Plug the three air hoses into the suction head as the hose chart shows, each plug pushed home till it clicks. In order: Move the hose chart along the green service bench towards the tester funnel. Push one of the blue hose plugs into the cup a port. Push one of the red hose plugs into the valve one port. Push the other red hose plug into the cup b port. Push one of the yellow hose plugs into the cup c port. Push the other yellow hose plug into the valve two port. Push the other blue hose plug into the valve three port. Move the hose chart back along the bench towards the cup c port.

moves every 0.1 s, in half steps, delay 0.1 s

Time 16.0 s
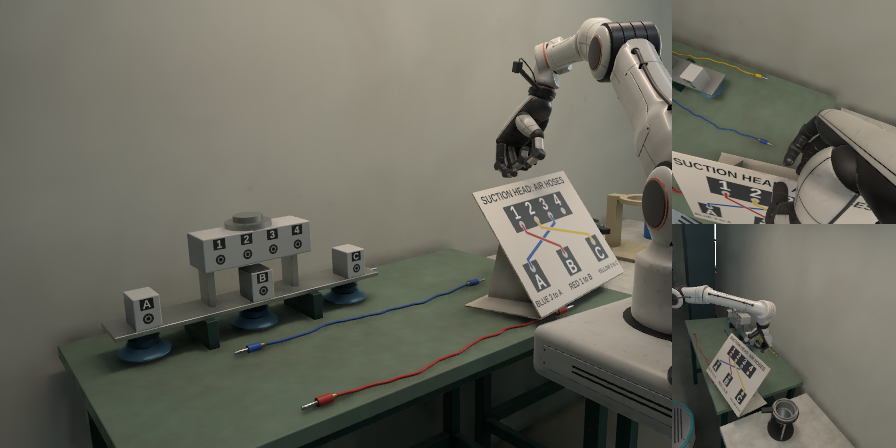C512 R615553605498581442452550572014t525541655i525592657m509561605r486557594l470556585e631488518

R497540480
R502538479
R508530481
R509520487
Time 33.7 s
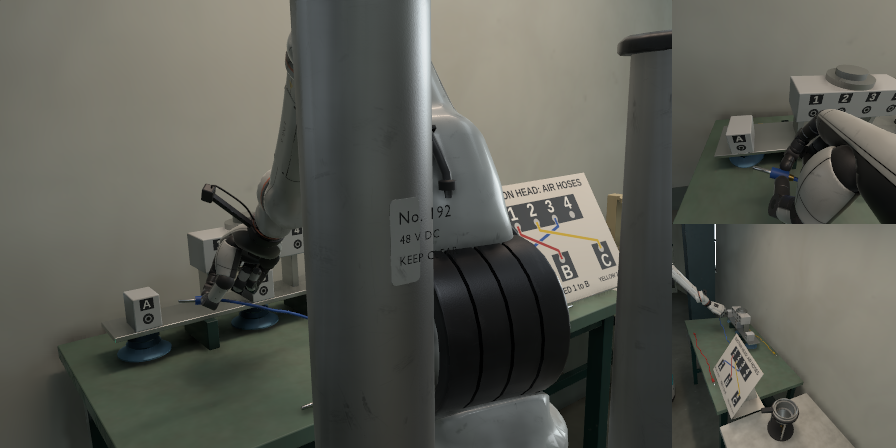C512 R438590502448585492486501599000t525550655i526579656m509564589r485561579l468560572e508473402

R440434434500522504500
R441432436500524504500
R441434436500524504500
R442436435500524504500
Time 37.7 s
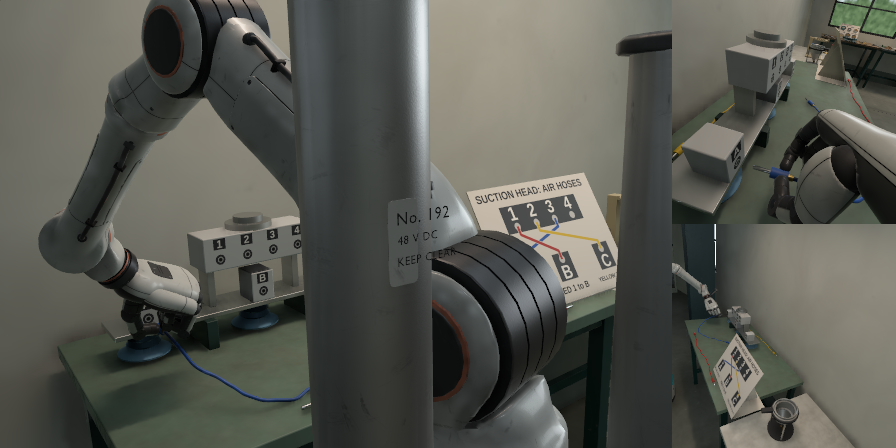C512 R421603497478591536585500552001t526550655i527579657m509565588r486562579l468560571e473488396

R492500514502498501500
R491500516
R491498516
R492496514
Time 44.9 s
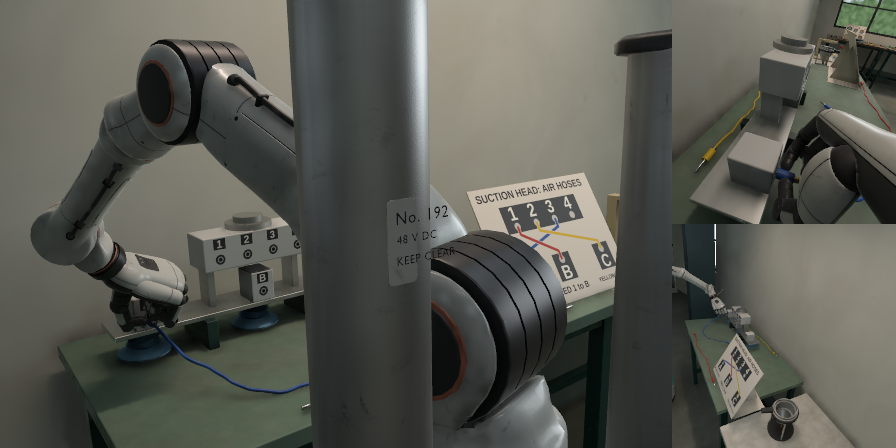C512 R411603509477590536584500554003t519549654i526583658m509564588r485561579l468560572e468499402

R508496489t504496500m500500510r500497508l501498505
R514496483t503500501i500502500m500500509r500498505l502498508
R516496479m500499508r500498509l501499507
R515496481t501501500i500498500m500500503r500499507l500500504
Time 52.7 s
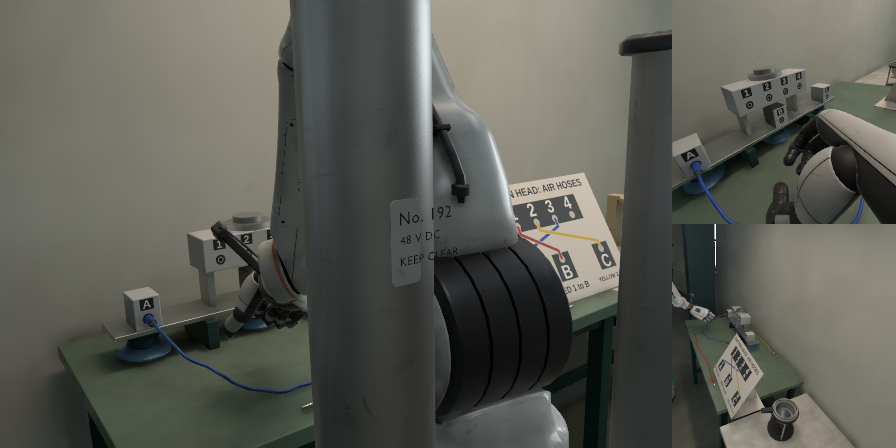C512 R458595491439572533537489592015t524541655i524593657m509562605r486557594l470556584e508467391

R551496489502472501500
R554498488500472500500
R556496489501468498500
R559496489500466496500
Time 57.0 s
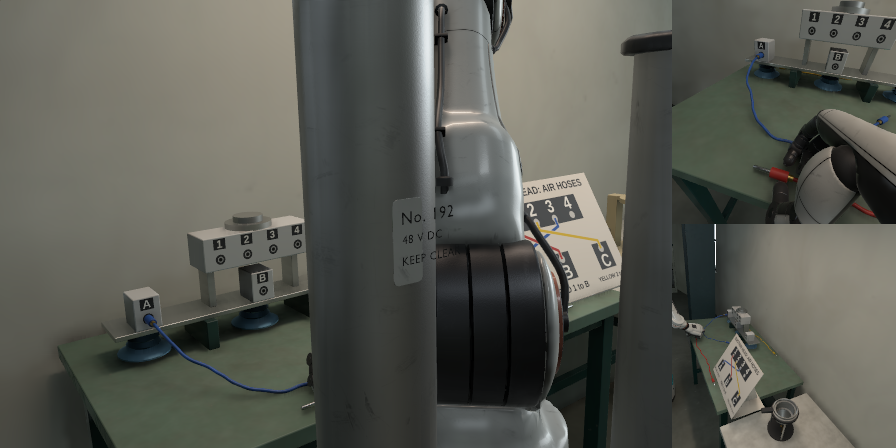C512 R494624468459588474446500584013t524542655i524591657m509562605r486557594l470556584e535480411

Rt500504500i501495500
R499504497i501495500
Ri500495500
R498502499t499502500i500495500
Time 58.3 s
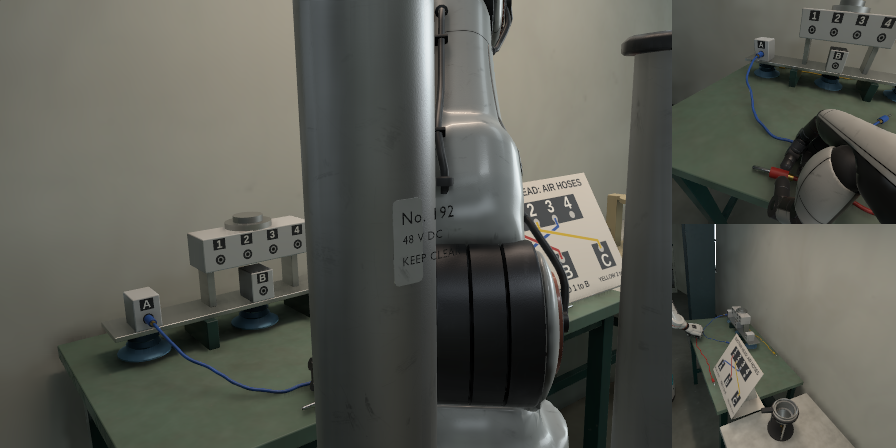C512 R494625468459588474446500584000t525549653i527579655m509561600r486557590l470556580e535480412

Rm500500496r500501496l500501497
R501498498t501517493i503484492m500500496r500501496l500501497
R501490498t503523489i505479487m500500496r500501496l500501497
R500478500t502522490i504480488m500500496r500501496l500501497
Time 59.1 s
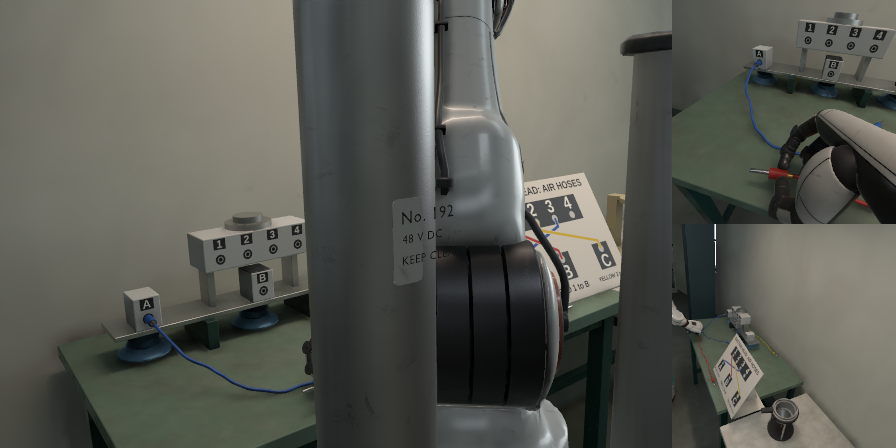C512 R494616469459587474448500585000t524549655i532578656m509562590r486558580l469559572e534475405

R479446523493532501500t504519490i501484491m500502500r500503500l500501500
R478458524493532501500t504521489i503482489l500500501
R478464524493534501500t504524488i504480488
R476468523493536501500t505526486i505478486
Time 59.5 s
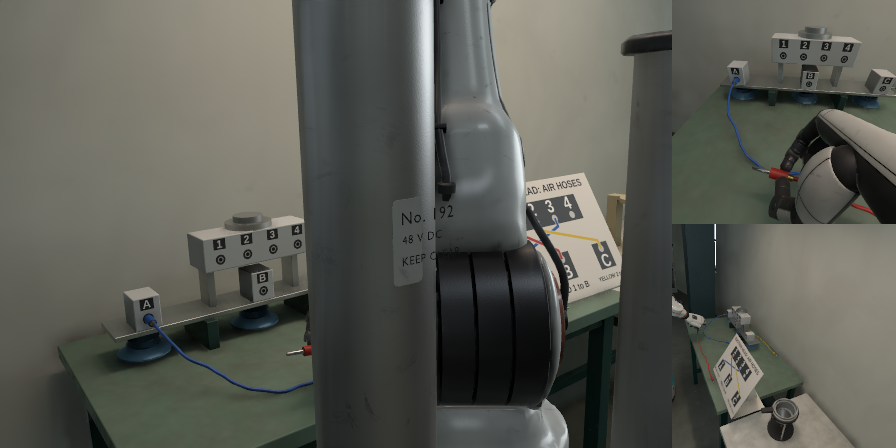C512 R489604474453586480468505595001t524549655i526578656m509564588r486561579l468560571e529467395

R476472523496536500500
R477474526496536500500l501500500
R477476526496534498500
R476474528497534496500
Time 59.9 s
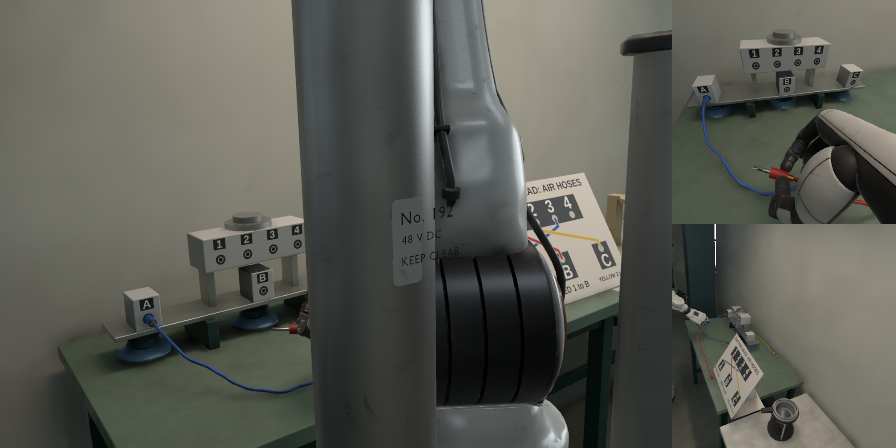C512 R484597480448585489495510599000t524550655i526578656m509564589r486561579l468560572e525463388

R475476525497534496500
R475476525497536496500
R475478525498534495500
R474478527500534496500
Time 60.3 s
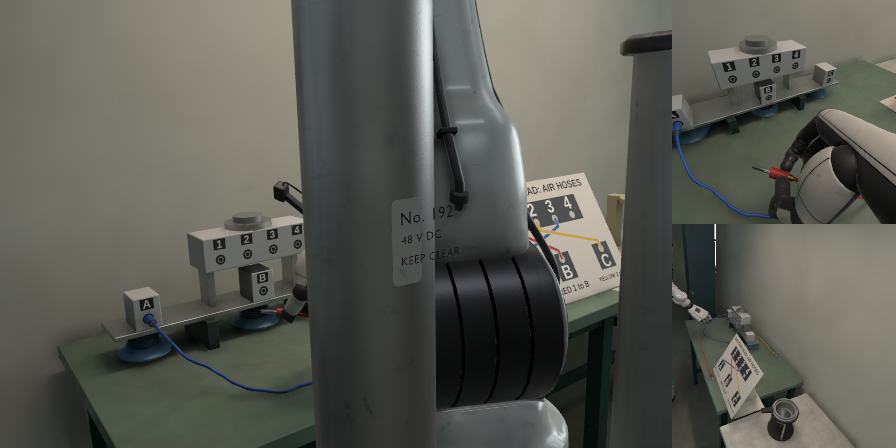C512 R479593486448585500521513597000t524550655i526578656m509564589r486561579l469560572e520461383

R475480525501534494500
R472478526501536494500
R471478528502536492500
R471480528502534492500
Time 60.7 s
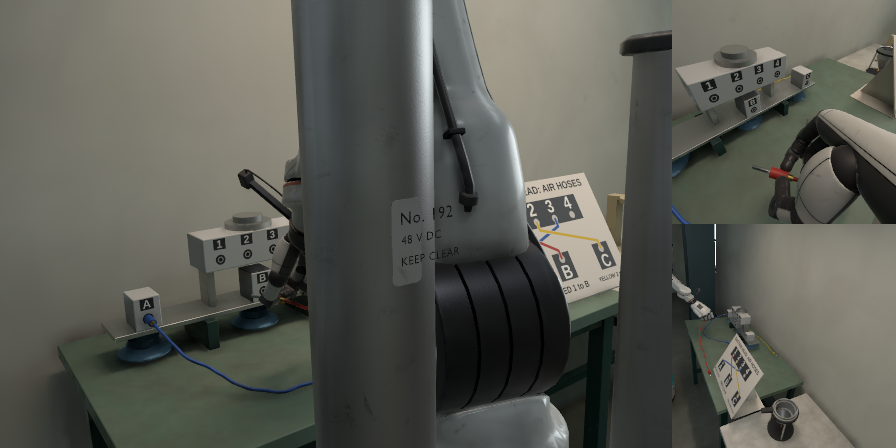C512 R473588493452587513547512588000t524550655i526578656m509564589r486561579l469560572e515461381

R469480528502534492500
R468482530503534490500
R465482536503534490500
R460482540503534490500
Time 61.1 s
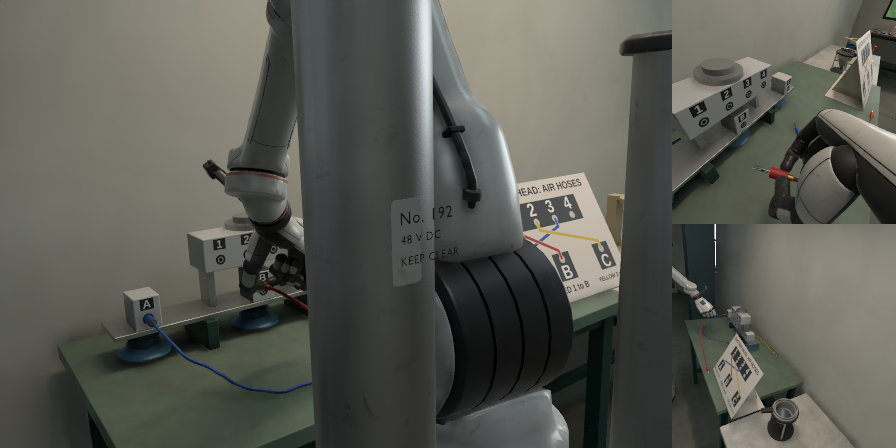C512 R467585500463589526569508572000t524550655i526578656m509564589r486561579l469560572e508463384

R454486552503530490500
R449488561505526491500
R455494558504516493500
R467496544
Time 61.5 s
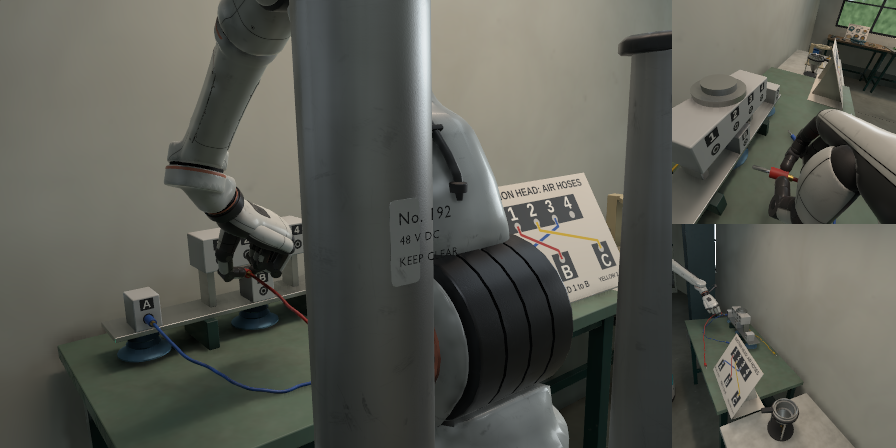C512 R458582511476591535584501554000t524550655i526578656m509564589r486561579l469560572e496471393

R484498525502500501500
hold
hold
Rt505522488i504482490r499500499
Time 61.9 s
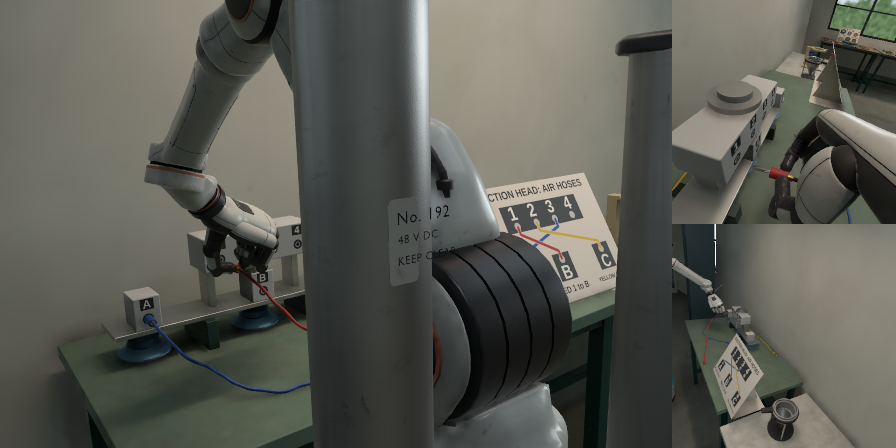C512 R453582518478591536585500552000t524550655i526578656m509564589r486561579l469560572e492476398

Rt504518491i503486493m500501498r499501498l500501499
Rt504514493i502490495l500501498
R503498499t503512494i502491496m500500499l500500499
Rm500499501r500500501l501499501
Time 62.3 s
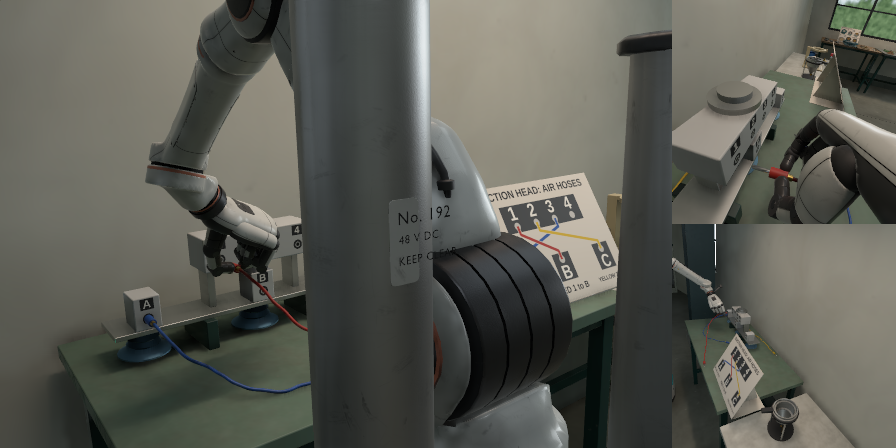C512 R453582518478591536585500552001t525549655i527579657m509565587r485562578l468561571e492476398

hold
hold
hold
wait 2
R501496503
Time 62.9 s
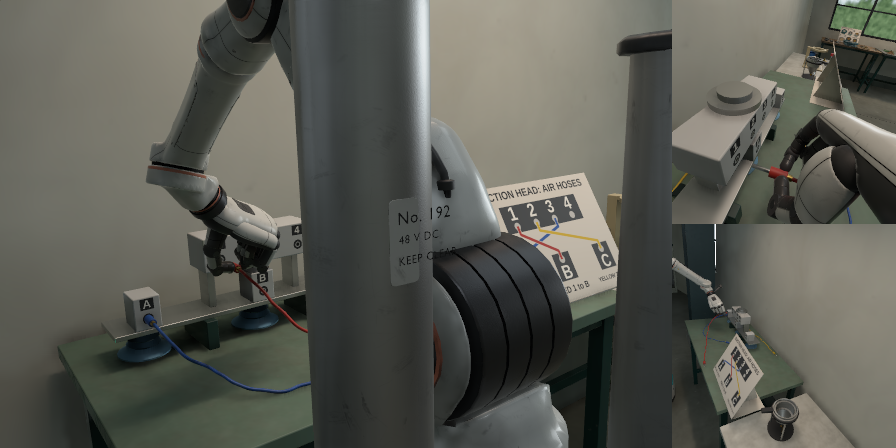C512 R453582518478590536585500552001t526550654i527579657m509564588r486562579l468560572e492476398

R498496508500498500500
R495496513
R493496517500498500500
R492496519500498500500
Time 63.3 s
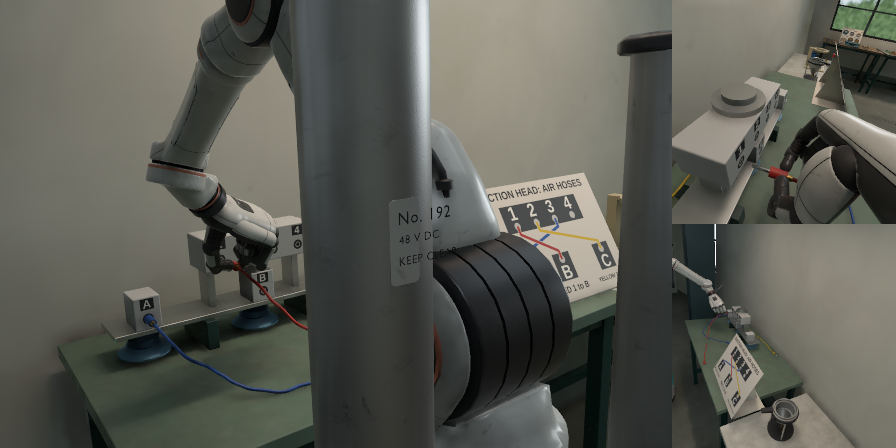C512 R452581520477591536585500553001t526550654i527579657m509564588r486562579l468560572e492477399

R492496519500498500500
R492498514
R495498509
R497496505
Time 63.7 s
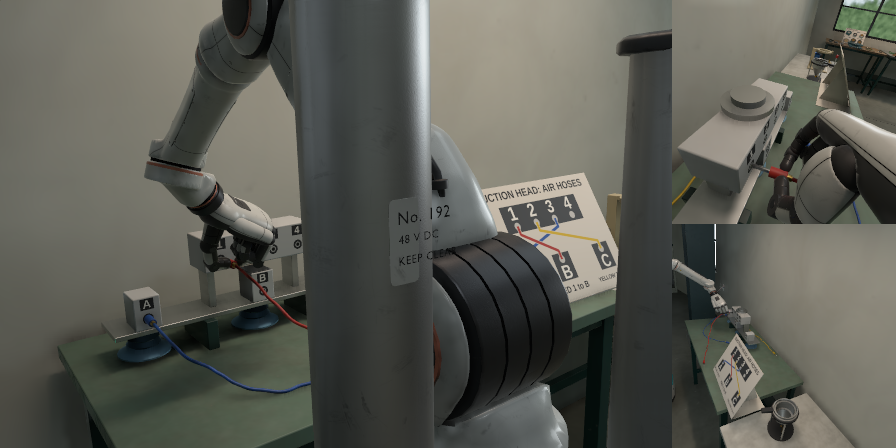C512 R450581524477591535584500554001t526550654i527579657m509564588r486562579l468560572e491480401

R497496505
hold
hold
hold
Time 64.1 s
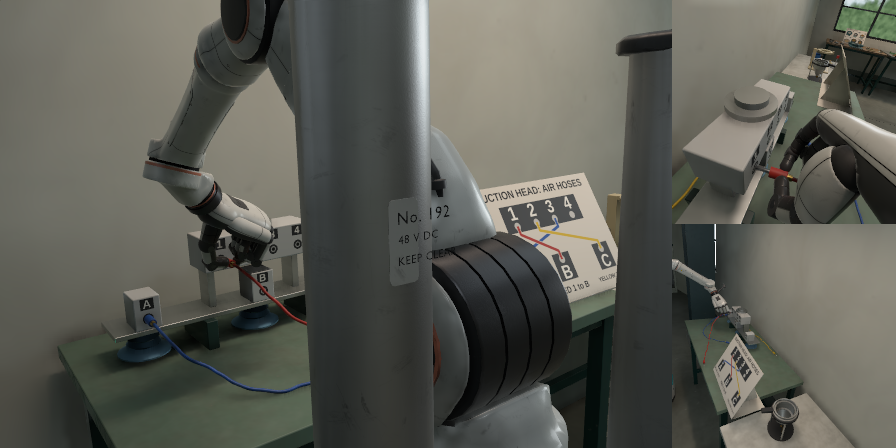C512 R449581525477591535584500554001t526550654i527579657m509564588r486562579l468560572e490481402

hold
Ri501490494m500500501
R500498500
R498498504
R497498505t503515493i503487493
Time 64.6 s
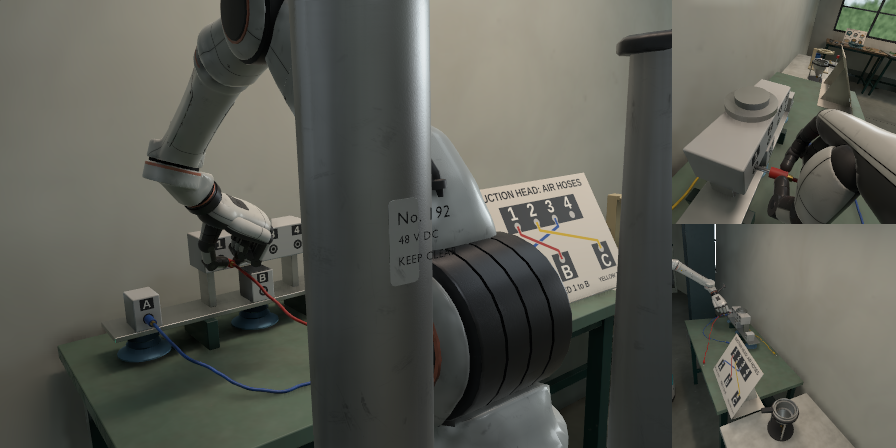C512 R449581525477591535584500554001t526550654i526579657m509564589r486562579l468560572e490481402

R495498504t503512495i502490495
R495498504
R493496508t503513494i502488493
R494496511t503516493i503486492
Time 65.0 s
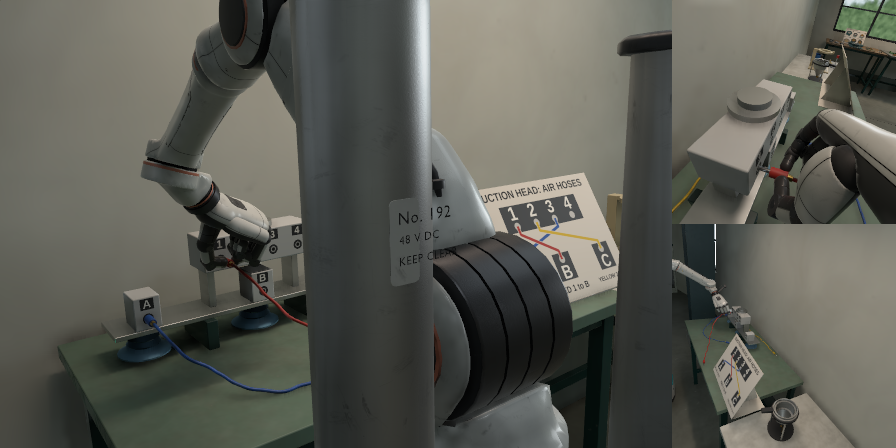C512 R448581526477591535584500554001t526550654i526579657m509564589r486562579l468560572e489482403

R494496511t503518491i503484490
R493498510t504521490i503481489
R493496510t504523488i503479487
Rt505525486i505478486
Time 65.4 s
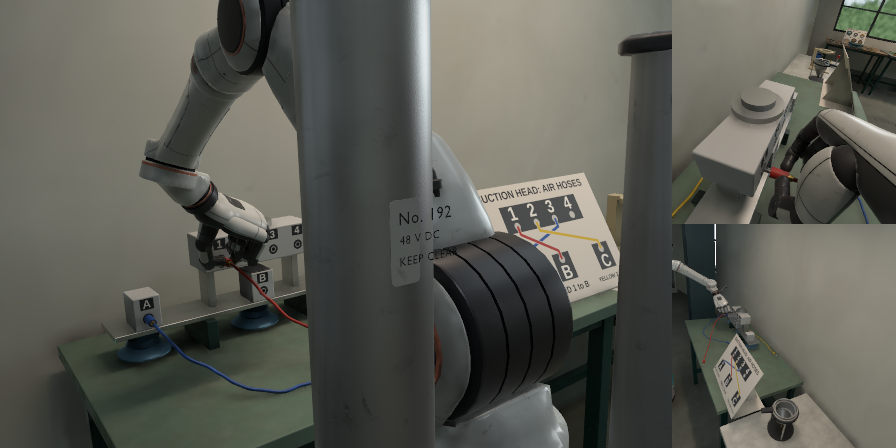C512 R447581527477591535584500554000t525550654i526579656m509564589r486562579l468560572e489483404

hold
R497496505
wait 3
R493494508
R488494514
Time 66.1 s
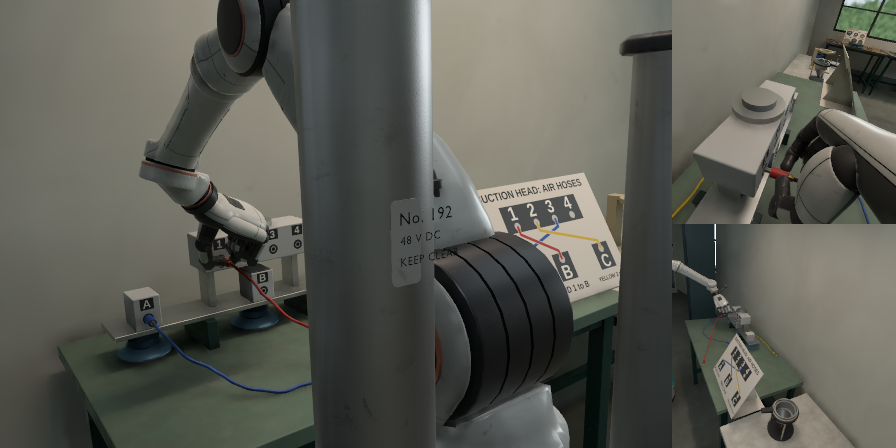C512 R447581528477591535584500554000t525550654i526579656m509564589r486562579l468560572e488484404

R483496523
R480496528t504524487i505477485
R481496526
R485494519
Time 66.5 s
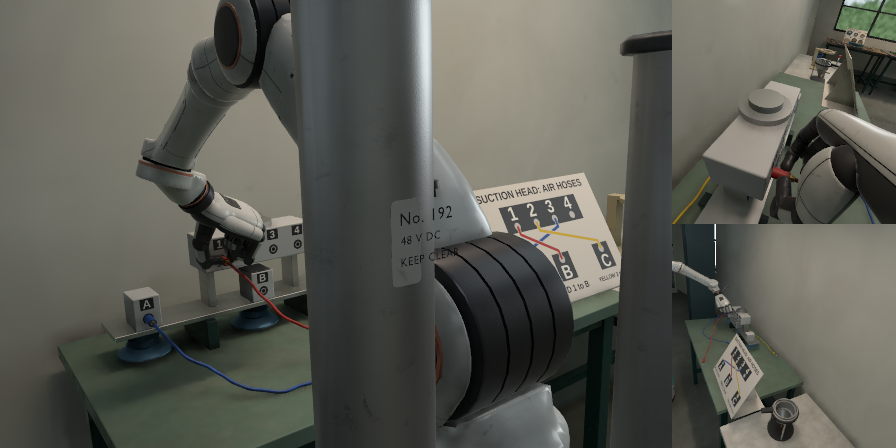C512 R445581531477591535584500554000t522550654i526579656m509564589r486562579l468560572e487486406

hold
R492496511
R495496509
hold
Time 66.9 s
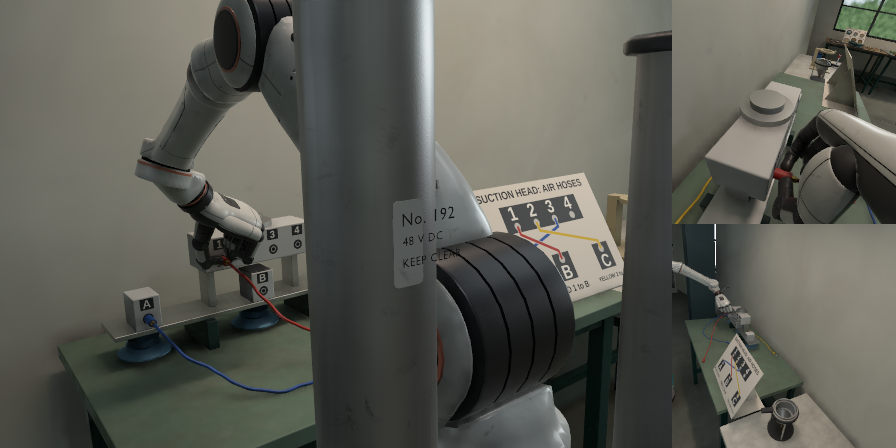C512 R444581531477591536584500553000t520551653i526579656m509564589r486562579l468560572e487487407

hold
R493496508
Rt506518492i504482490
Rt502506498i501493497
R494496506t500499500i500501500
R495496504t500499500
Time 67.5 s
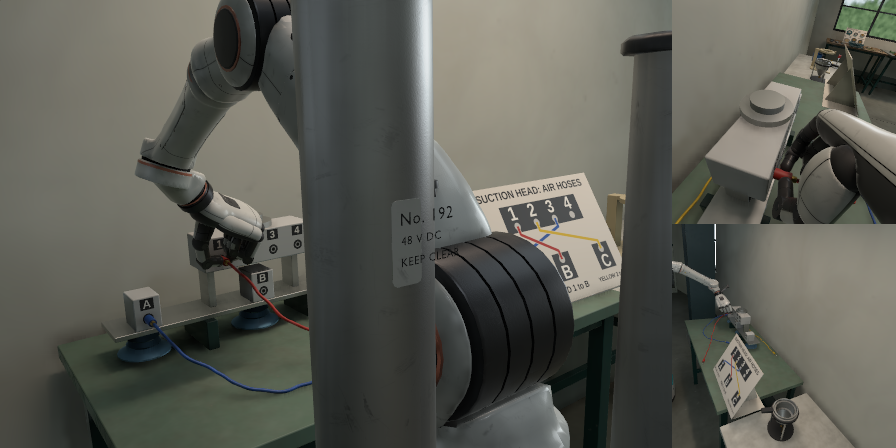C512 R444581531477591536584500554000t520550653i526579657m509564589r486562579l468560572e487487407

Rt500498500i500502500
R502500496t501497500i500502500
Rt501493501i499507500m500499503r500499502l500499502
R505498496t502490501i498513499m500499508r500500505l501496504
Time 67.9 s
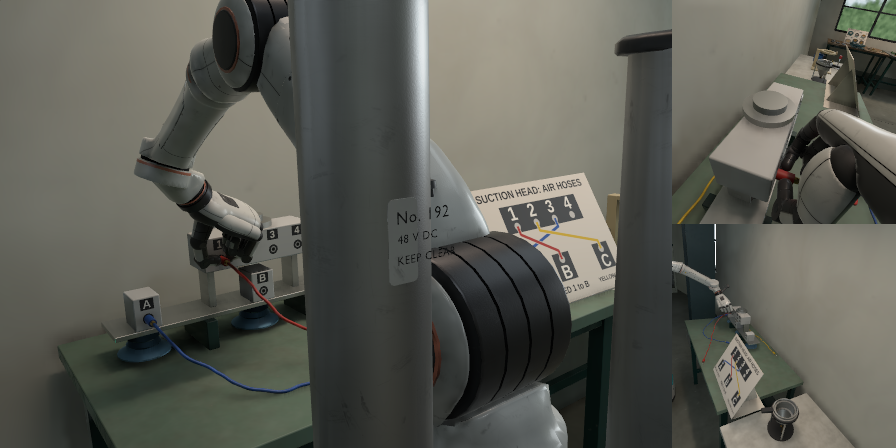C512 R444581532477591535584500554004t520547653i526582657m509564589r486562579l468560572e487487407

R505496496t503493501m500499508r500498506l501498506
R506494494t503498500i499505500m499500509r500497510l502497505
R507492492t502501500m499500508l501499507
R509486487m500499507r500500504
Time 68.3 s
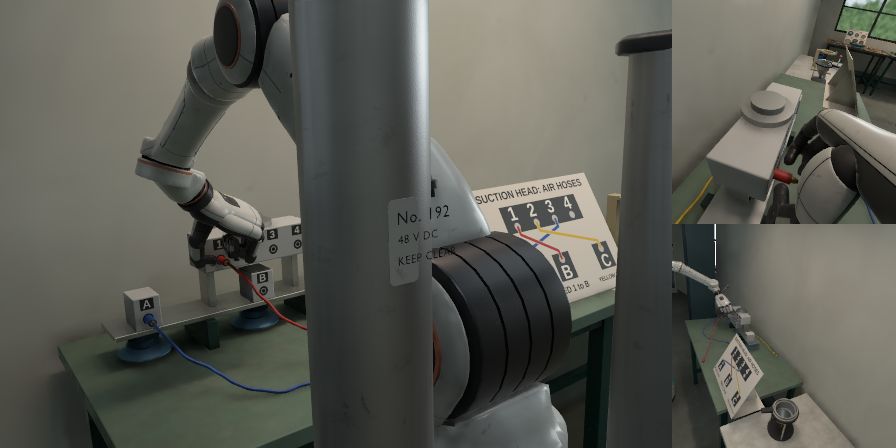C512 R444580531477591535584500554017t523540654i524594656m509563599r486558588l469556578e487486406

R513480480i500499500m500500503r500500503l500501504
R515474476m500500502l501500503
R517474477
R515478481m500500502r500499502
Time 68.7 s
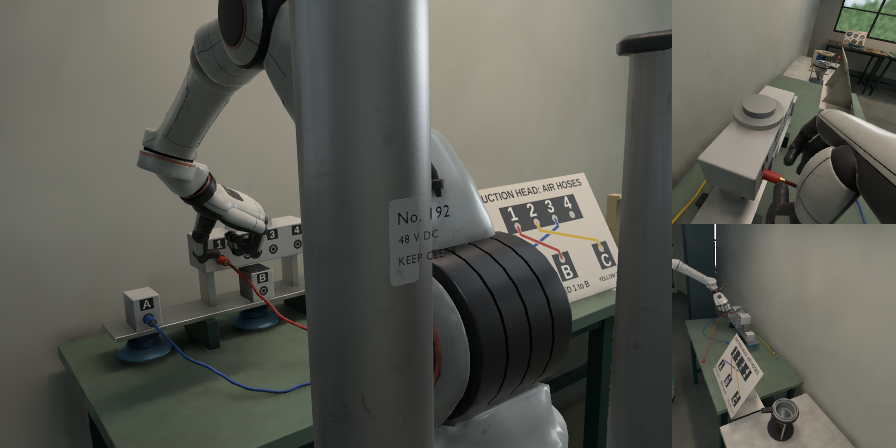C512 R447576527477590536584500554015t524541654i524593657m509562604r486558592l470556584e489482403

R510486485
R507492492m500500501
hold
hold
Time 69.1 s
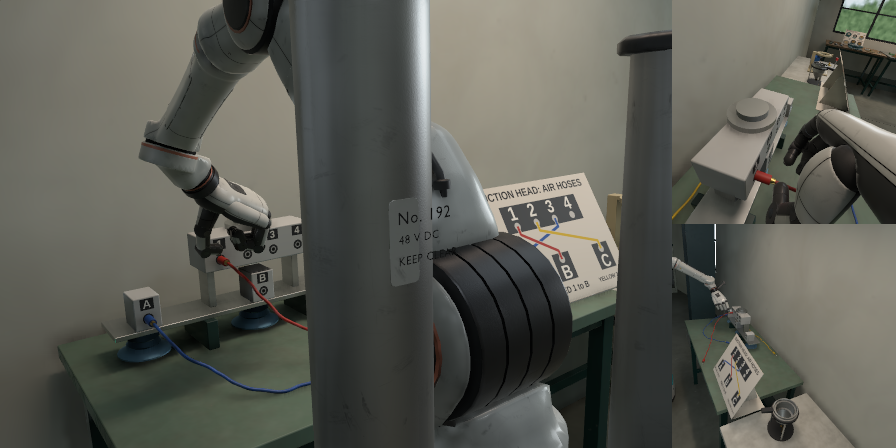C512 R449574524477591536584500554015t524541654i524593657m509562605r486557594l470555585e491478400

hold
R519498494503508499500
R541496488507516499500
R557496483513524498500
R566498483515530497500
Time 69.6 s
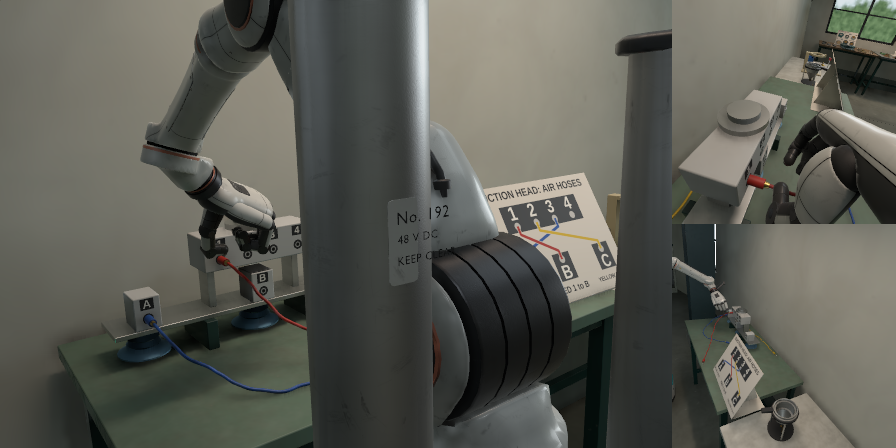C512 R453574524480590539587498549015t524541654i524593657m509562605r486557594l470555585e492477399

R570506484515532497500
R572508485515534497500
R571508486515534497500
R571508486515532497500
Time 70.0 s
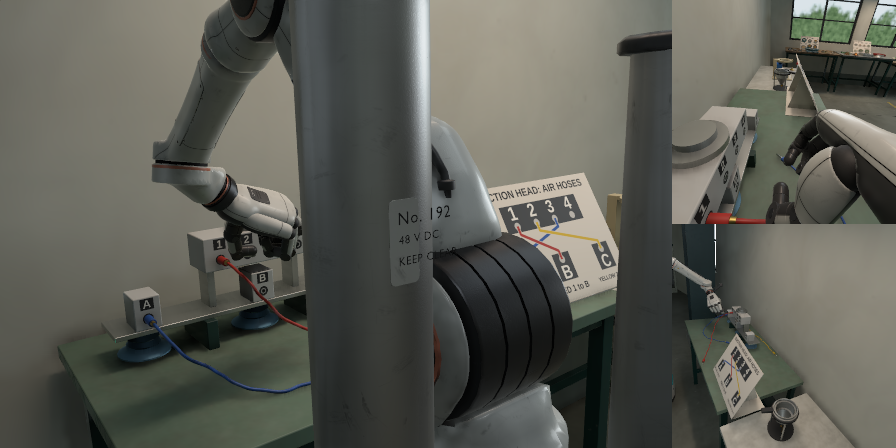C512 R468574521491585552596493528015t524541654i524593657m509562605r486557594l470555585e493476398

R573510487515532497500
R575512488517534498500
R572514489515534497500
R575516488515536497500
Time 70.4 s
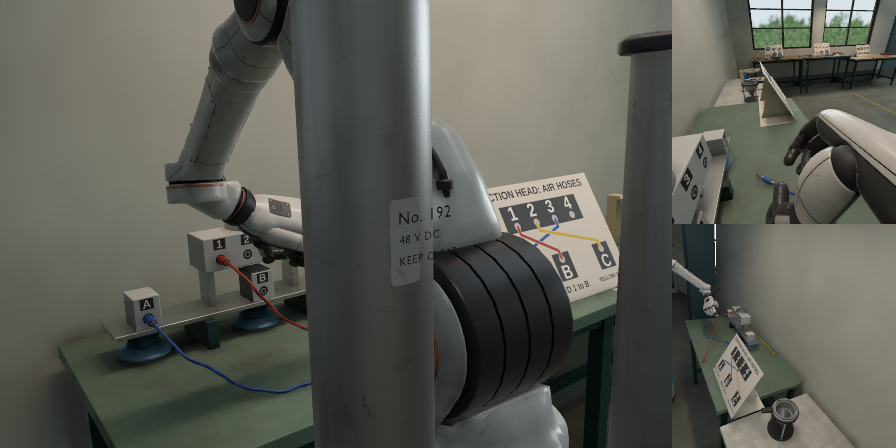C512 R484576519506578562599490503015t524541654i524593657m509562605r486557594l470555585e494477400

R577516487513536498500
R579518488512536499500
R580518491509536500500
R582518492506536501500
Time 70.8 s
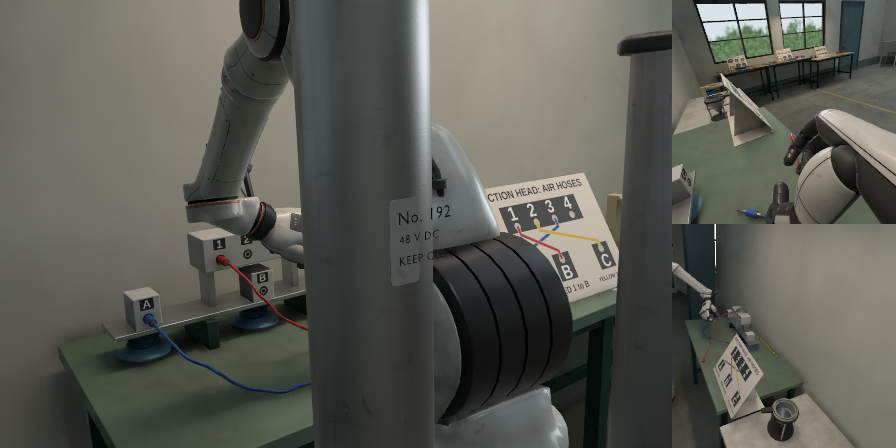C512 R502579517523571566597490477015t524541654i524593657m509562605r486557594l470555585e495481405

R583518490504536502500
R583520490503536504500
R584522491499536506500
R586522492496534507500
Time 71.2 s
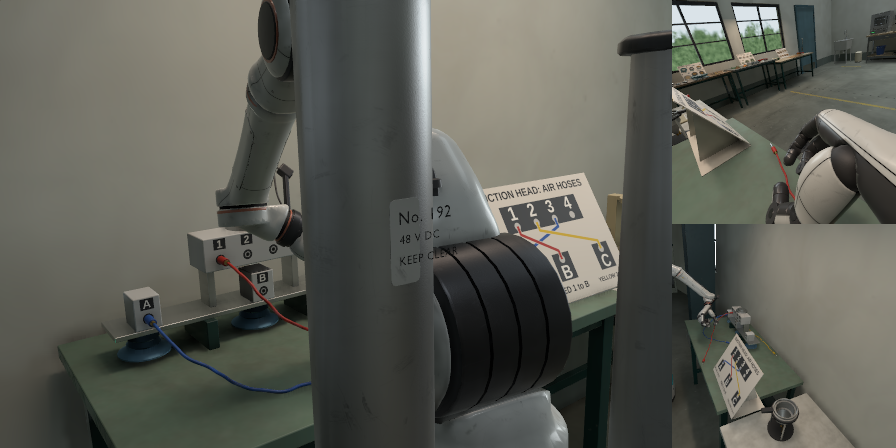C512 R520584515539570560587494451015t524541654i524593657m509562605r486557594l470555585e498485412

R585522494495534509500
R586524492493534512500
R585526494492532514500
R584528496491530516500
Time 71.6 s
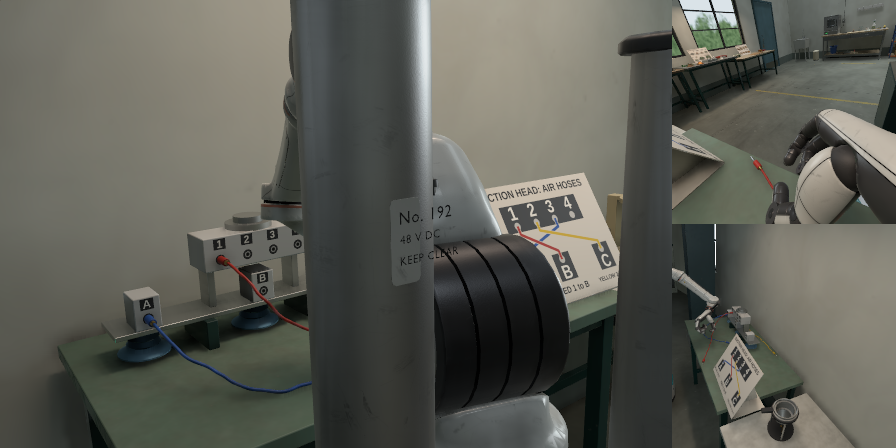C512 R539590513547575546572497431015t524541654i524593657m509562605r486557594l470555585e506491419

R586534497489528517500
R589542496490526518500
R584554500491522516500
R574560506493516512500
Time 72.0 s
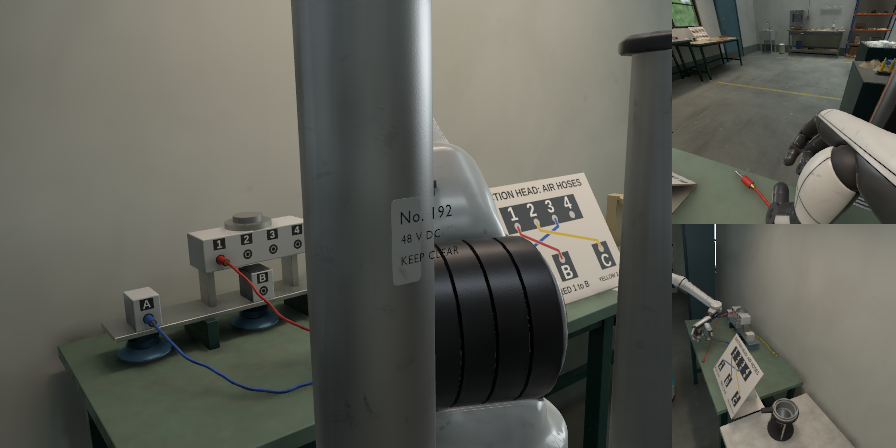C512 R558598512546584530555499417015t524541654i524593657m509562605r486557594l470555585e516500427

R552558510498508508500
R531546510501502503500
R511522506
R503504499
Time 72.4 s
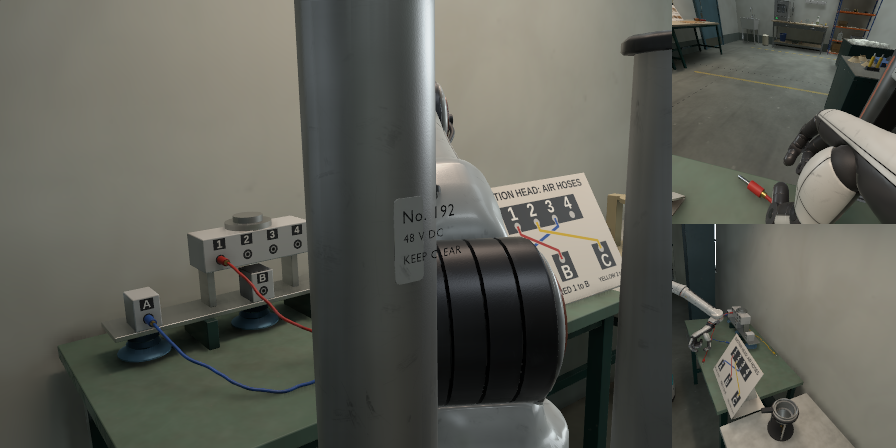C512 R570611513542588523548500412015t524541654i524593657m509562605r486557594l470555585e524512433

hold
hold
hold
hold
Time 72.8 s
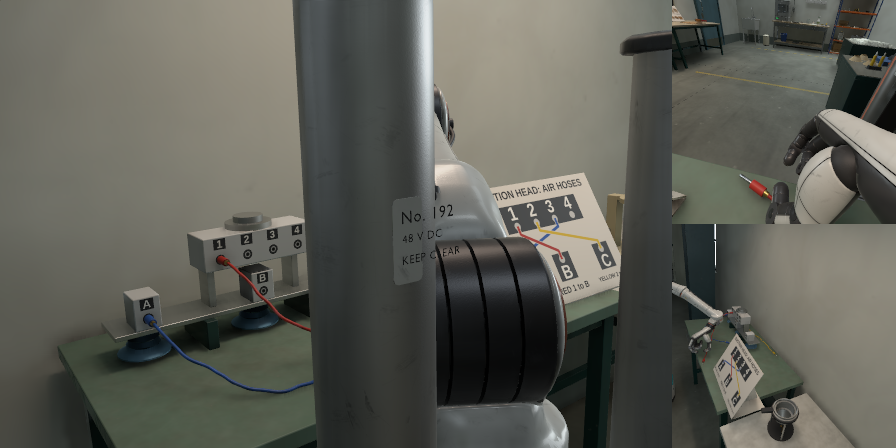C512 R570612514542588523548500413015t524541654i524593657m509562605r486557594l470555585e524512433

R498496499
R496496498
hold
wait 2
R505506503500502500500
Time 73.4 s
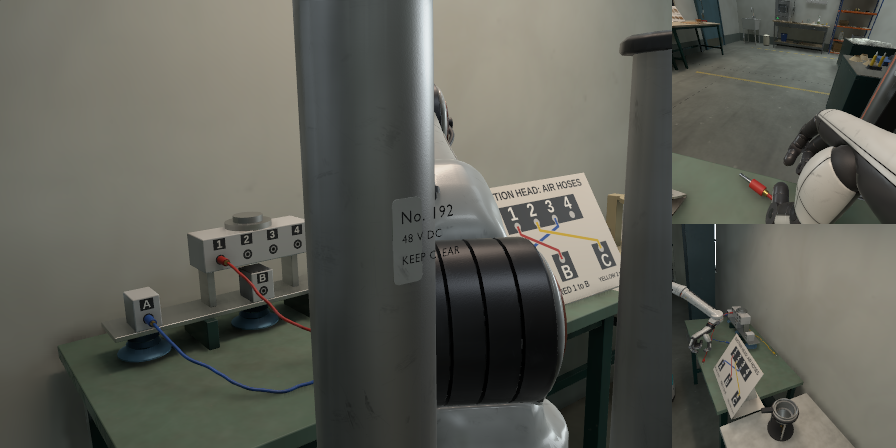C512 R570611514542587524549500413015t524541654i524593657m509562605r486557594l470555585e524512433

R512512511
R519522519500504500500
R522526523500506500500
R520532522500506500500
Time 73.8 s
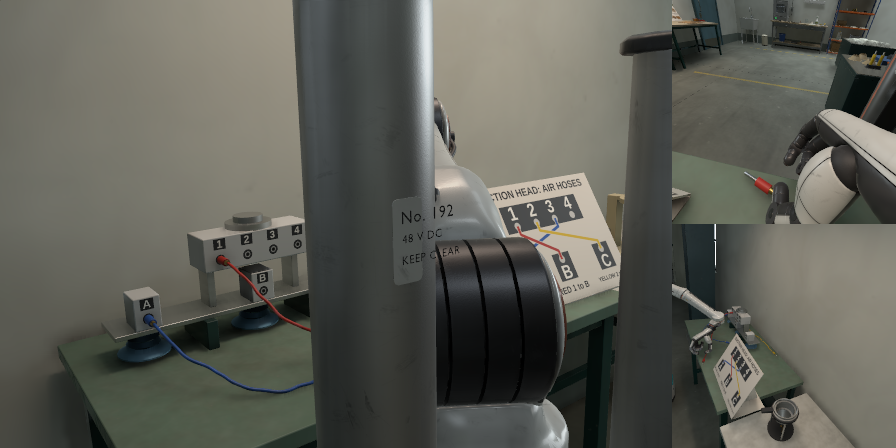C512 R572614516543588522547500412015t524541654i524593657m509562605r486557594l470555585e525518435

R517534518503504499500
R512532511503502499500
R506526506
R501518503
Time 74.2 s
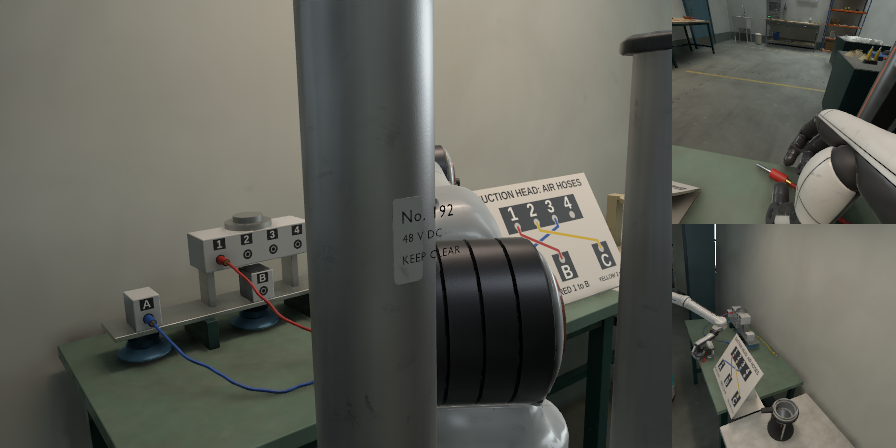C512 R576622520543588520543500410015t524541654i524593657m509562605r486557594l470555585e527533438

R500510500
hold
R499502497
hold
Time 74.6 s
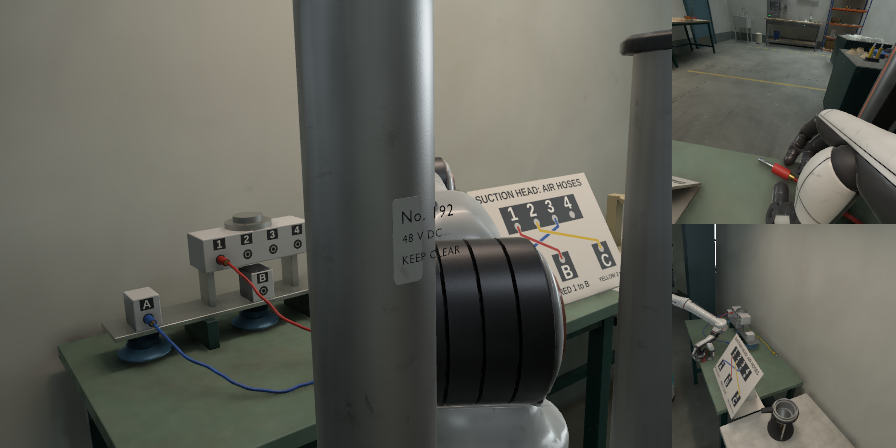C512 R576624521544587521544500410015t524541654i524593656m509562605r486557594l470555585e527535438

hold
R499500497t500504501i500495501
hold
hold
Rt500503500i501495500
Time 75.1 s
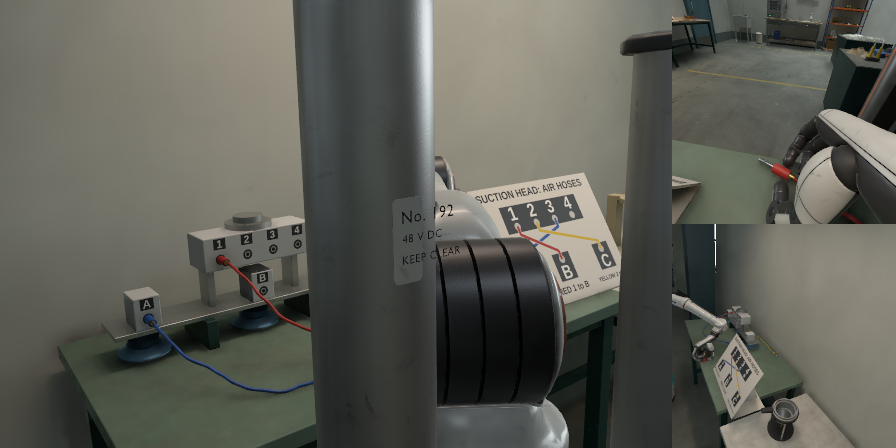C512 R576624521544587521544500410011t524544655i525589657m509562605r486557594l470555585e527535438

Ri501494500
R499500497t500502500
Rt500503500i501494500
Rt499503500i500494500
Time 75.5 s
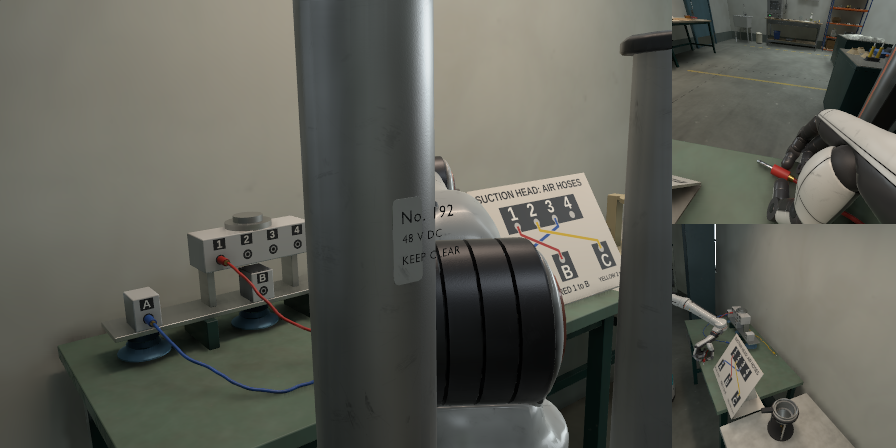C512 R576624521544587521544500410005t525546655i526584657m509562605r486557594l470555585e527535438

Rt499504500
Rt500502499i500497498m500500499r500500499
Rt501508496i502492495m500500496r500500496l500501497
Rt502514493i503487491m500499495l501500496
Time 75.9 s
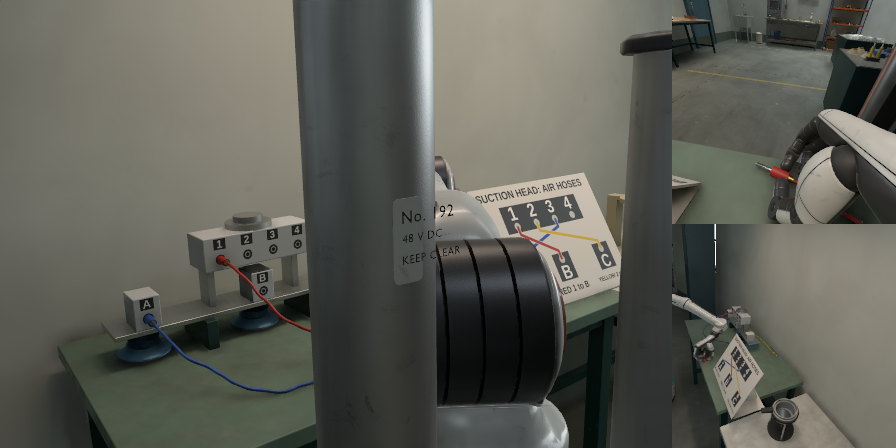C512 R576624521544587521544500410002t524548655i526581658m509562605r486557594l470555585e527535438

R502498496t502515493i503486492m500500495r500500496l501501496
Rt501511496i502489495m500500495r500500496l501501496
Rt501506498i501493497m500500496r500500496
Rm500500496r500501496l500501497
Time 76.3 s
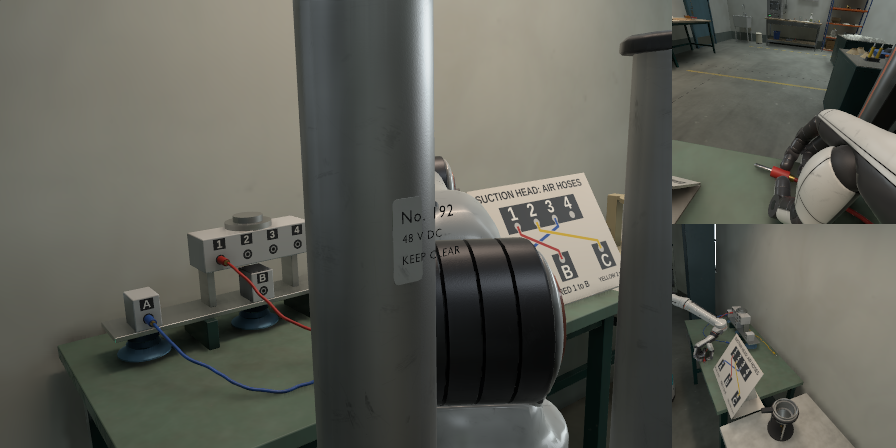C512 R576624521544587521544500410000t525549654i527579656m509562599r486557589l470556580e527535438

Rm500500496r500501496l500501497
R499492497t501510496i501490495m500500496r500501496l500501497
R499482497t502511495i502489494m500500496r500501496l500501497
R496462500t502512495i502488494m500501496r499501496l500501497
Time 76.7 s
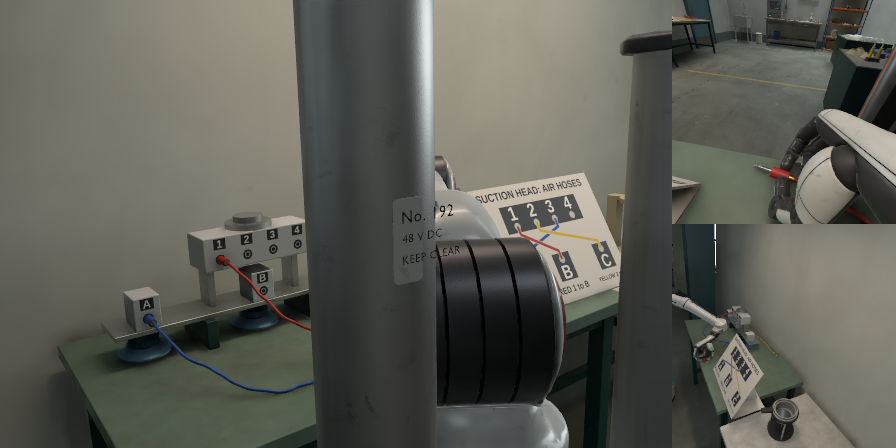C512 R576624521544587521544500410000t524549654i526580657m509562594r486558584l470558576e527535438

R489438499r499501497
R467428498504494497500t502513495i502487493m500502498r499502498l500501498
R434434500506486494500
R409446501507478492500t503516494i503485492r500502499
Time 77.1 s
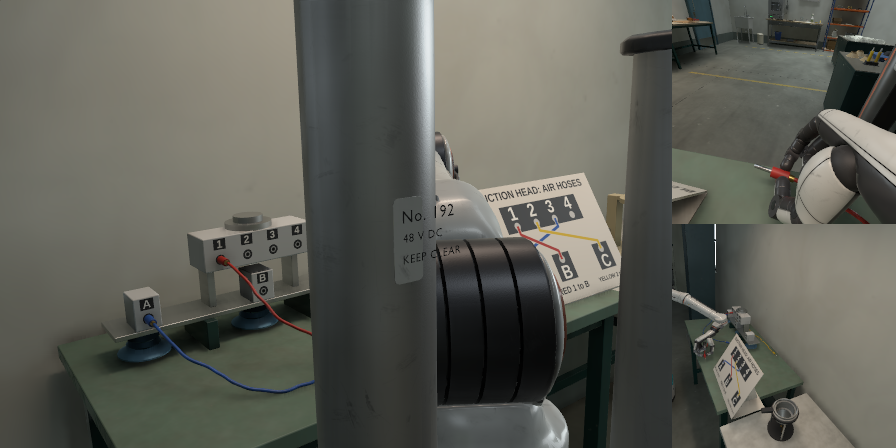C512 R573613521544587523546501411001t524549654i526579657m509563590r486559580l469559573e525524437

R403460498508472489500t503518492i503483490
R409470496510468490500t503520490i503480488
R415476493511466492500t504522489i502478486
R422482492511466497500t504524487i501476484
